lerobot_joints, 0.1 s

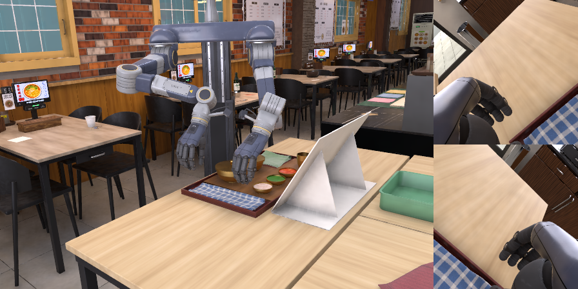R joints 9 79 -104 84 45 -85 109, 518 -16 118, -2 2 -100, 91 -42 -3, 35, tips 15 22 125, 21 72 125, 4 72 125, -12 73 122, -28 74 109. L joints 9 44 -9 63 30 -79 -40, 629 157 118, -2 1 -100, -75 66 2, 36, tips 15 -22 125, 21 -72 125, 4 -72 125, -13 -72 122, -28 -75 109. Torso joints 634. Base. Camera 1720 194 547, -95 -11 -28, -10 99 -4
{"right_j1.pos": 9.0, "right_j2.pos": 78.8, "right_j3.pos": -103.5, "right_j4.pos": 84.5, "right_j5.pos": 45.2, "right_j6.pos": -85.4, "right_j7.pos": 109.1, "right_grip.pos": 37, "right_thumb_x.pos": 15.3, "right_thumb_y.pos": 21.8, "right_thumb_z.pos": 124.7, "right_index_x.pos": 20.8, "right_index_y.pos": 72.1, "right_index_z.pos": 125.5, "right_middle_x.pos": 3.9, "right_middle_y.pos": 72.3, "right_middle_z.pos": 125.1, "right_ring_x.pos": -12.5, "right_ring_y.pos": 72.6, "right_ring_z.pos": 121.6, "right_little_x.pos": -27.7, "right_little_y.pos": 74.3, "right_little_z.pos": 109.0, "left_j1.pos": 8.5, "left_j2.pos": 43.9, "left_j3.pos": -9.2, "left_j4.pos": 63.2, "left_j5.pos": 29.6, "left_j6.pos": -79.0, "left_j7.pos": -39.9, "left_grip.pos": 37, "left_thumb_x.pos": 15.1, "left_thumb_y.pos": -21.5, "left_thumb_z.pos": 124.7, "left_index_x.pos": 20.6, "left_index_y.pos": -72.4, "left_index_z.pos": 125.2, "left_middle_x.pos": 4.0, "left_middle_y.pos": -72.0, "left_middle_z.pos": 125.4, "left_ring_x.pos": -12.8, "left_ring_y.pos": -72.5, "left_ring_z.pos": 121.9, "left_little_x.pos": -27.8, "left_little_y.pos": -74.5, "left_little_z.pos": 109.3, "t1.pos": 634.2, "forward.pos": 0.0, "left.pos": 0.0, "turn_left.pos": 0.0}

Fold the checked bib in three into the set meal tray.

{"right_j1.pos": 9.5, "right_j2.pos": 80.8, "right_j3.pos": -102.6, "right_j4.pos": 87.9, "right_j5.pos": 44.9, "right_j6.pos": -88.9, "right_j7.pos": 109.9, "right_grip.pos": 70, "right_thumb_x.pos": 15.3, "right_thumb_y.pos": 1.9, "right_thumb_z.pos": 124.7, "right_index_x.pos": 20.8, "right_index_y.pos": 92.1, "right_index_z.pos": 125.5, "right_middle_x.pos": 3.9, "right_middle_y.pos": 91.3, "right_middle_z.pos": 125.1, "right_ring_x.pos": -12.5, "right_ring_y.pos": 91.6, "right_ring_z.pos": 121.6, "right_little_x.pos": -27.7, "right_little_y.pos": 94.3, "right_little_z.pos": 108.0, "left_j1.pos": 8.8, "left_j2.pos": 43.8, "left_j3.pos": -8.7, "left_j4.pos": 66.8, "left_j5.pos": 30.3, "left_j6.pos": -81.2, "left_j7.pos": -38.9, "left_grip.pos": 70, "left_thumb_x.pos": 15.1, "left_thumb_y.pos": -1.5, "left_thumb_z.pos": 124.7, "left_index_x.pos": 20.6, "left_index_y.pos": -92.4, "left_index_z.pos": 125.2, "left_middle_x.pos": 4.0, "left_middle_y.pos": -91.0, "left_middle_z.pos": 125.4, "left_ring_x.pos": -11.8, "left_ring_y.pos": -88.5, "left_ring_z.pos": 122.9, "left_little_x.pos": -26.8, "left_little_y.pos": -90.5, "left_little_z.pos": 108.3, "t1.pos": 634.2, "forward.pos": -0.1, "left.pos": 0.1, "turn_left.pos": 0.0}
